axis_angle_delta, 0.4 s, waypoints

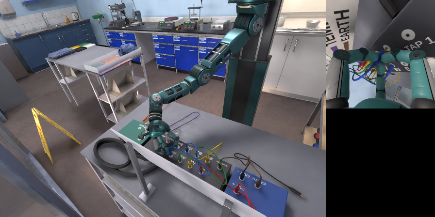R 695 -88 902, 19 60 -78, -97 -3 -26, 10, tips 0 -15 137, 10 6 134, -12 7 136. Base. Camera 1043 224 1503, -59 -54 -60, -59 79 -12

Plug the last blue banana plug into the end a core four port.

position: -0.2 -0.5 -0.2; rotation: -0.93 0.35 0.11 8.1; gripper: 0.0; thumb: 0.0 0.2 -0.2; index: 0.0 0.0 0.0; middle: 0.3 -0.3 -0.3
base: 0.0 0.0 0.0
